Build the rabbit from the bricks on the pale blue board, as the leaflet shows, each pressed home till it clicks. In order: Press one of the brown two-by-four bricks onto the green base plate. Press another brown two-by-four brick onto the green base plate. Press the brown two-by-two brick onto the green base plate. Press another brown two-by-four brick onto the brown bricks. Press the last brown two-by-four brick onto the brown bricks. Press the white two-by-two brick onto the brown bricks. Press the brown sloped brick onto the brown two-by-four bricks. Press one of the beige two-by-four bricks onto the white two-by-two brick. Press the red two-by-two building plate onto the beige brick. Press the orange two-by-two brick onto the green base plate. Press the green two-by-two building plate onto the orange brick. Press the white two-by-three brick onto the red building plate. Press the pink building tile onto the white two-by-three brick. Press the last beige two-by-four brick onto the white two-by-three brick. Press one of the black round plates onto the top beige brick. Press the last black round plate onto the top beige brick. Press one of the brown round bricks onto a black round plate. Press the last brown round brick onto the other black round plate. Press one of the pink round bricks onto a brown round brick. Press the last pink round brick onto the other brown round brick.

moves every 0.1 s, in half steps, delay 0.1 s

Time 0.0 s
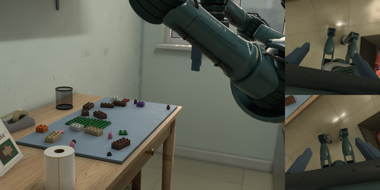C514 R555535520501600499565500576110e605507570 L543533468500600500565500576110e505490404

hold
B502498502
B509494507
B518489513
B528483519
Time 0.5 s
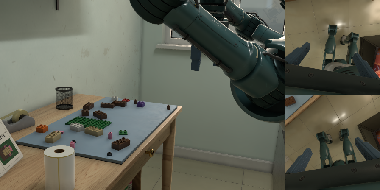C514 R554535522501600500564500577110e604507572 L542533469500600501564499577110e505490405

B536478525
B543473531
B548470535
B552468538
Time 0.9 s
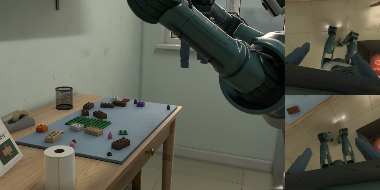C514 R544535533501600500559500581110e590507587 L536533480500600501559499581110e503490413

B555467540
B557466540
B556467540
B554468538
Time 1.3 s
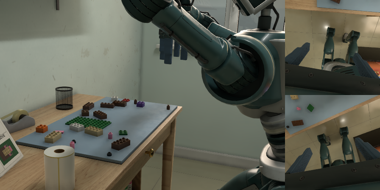C514 R527535550501600500549500587110e566507609 L525533496500600500549499587110e500490427

B549470536
B544473532
B538477528
B531481522
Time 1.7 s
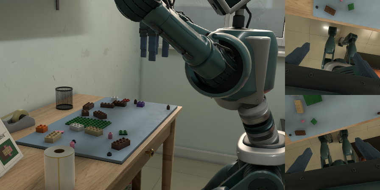C514 R507536565501600500538500592110e541507627 L512533512500600500538500592110e496490438

B522486516
B513491510
hold
hold
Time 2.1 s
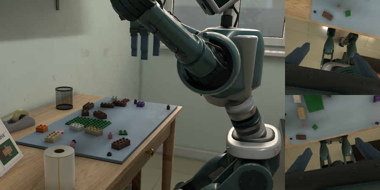C514 R499536570501600500534500594110e529507634 L506533517500600500534500594110e493490444

hold
hold
hold
L480504490500498503500
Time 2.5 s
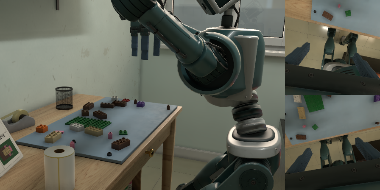C514 R500535570501600500534500594110e529507634 L507533517500600500534500594110e493490444

L459506475502498507500
L434510461503496512500
L418510453503496515500
L411512448503496515500e517548447
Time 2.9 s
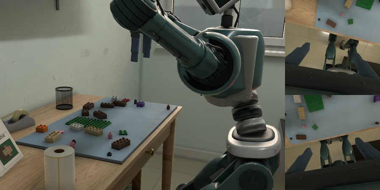C514 R500535570501600500534500594110e529507634 L496535511494600502532500595110e494495438

L411512445502496517500e522546449
L410510447504494518500e520546455
L408510448504494518500e518544461
L410510449502494517500
